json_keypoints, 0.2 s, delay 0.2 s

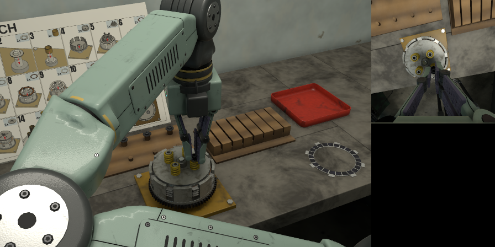R 615 14 118, 0 0 -100, -36 -93 0, 8. Base. Camera 167 286 538, 71 -41 -57, -51 -86 -3
{"arm": {"points": [615.6, 14.4, 237.7, 620.4, 26.9, 117.6, 610.4, 1.3, 117.7]}, "base": [0.0, 0.0, 0.000]}

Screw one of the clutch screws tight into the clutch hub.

{"arm": {"points": [615.9, 14.1, 236.7, 628.1, 18.9, 116.7, 603.2, 9.3, 116.7]}, "base": [-0.1, 0.0, 0.000]}
